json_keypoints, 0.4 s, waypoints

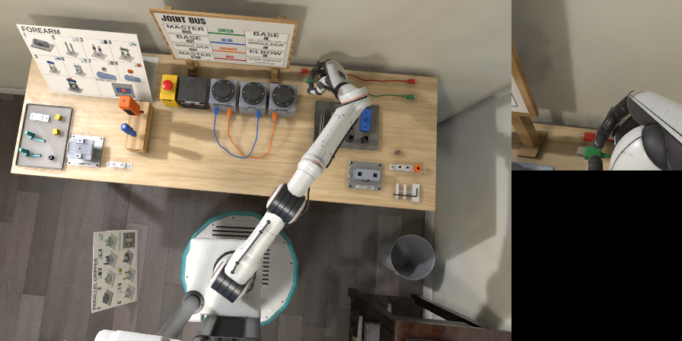R 824 -264 866, 5 51 -86, 97 -23 -7, 1, tips 24 49 154, 27 80 157, 9 64 89, -14 61 79, -31 59 72. Base. Camera 273 -74 2205, 14 1 -99, 5 -100 0
{"arm": {"points": [817.2, -325.0, 968.8, 813.2, -261.3, 866.7, 833.9, -266.1, 865.1], "thumb": [24.4, 49.4, 154.1], "index": [27.5, 80.5, 156.6], "middle": [9.5, 63.6, 88.9], "ring": [-14.2, 61.0, 79.3], "little": [-31.0, 58.9, 72.2]}, "base": [0.0, 0.0, 0.000]}

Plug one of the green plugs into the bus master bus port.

{"arm": {"points": [797.2, -356.8, 1113.1, 822.1, -298.6, 1010.7, 837.4, -311.4, 1009.1], "thumb": [26.7, 71.7, 142.8], "index": [30.1, 58.5, 142.9], "middle": [9.4, 63.6, 88.8], "ring": [-14.4, 61.4, 78.6], "little": [-30.2, 58.5, 72.8]}, "base": [0.0, -0.1, 0.000]}
